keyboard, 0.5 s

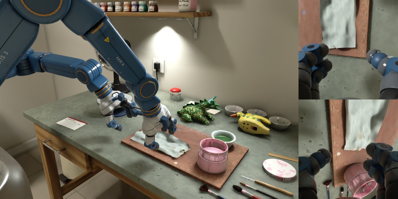R 36 388 651, 26 92 30, 57 -40 72, 50, tips 0 -37 116, 15 35 117, -15 36 117. L -98 389 776, 53 85 -2, -54 32 -78, 55, tips 0 39 116, 15 -38 118, -15 -38 118. Camera 491, 0 37 93, 100 1 0

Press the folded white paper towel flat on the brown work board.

R> a34 r23 s20 i9 l7 x1 L> a30 r22 s15 i5 q1 l2
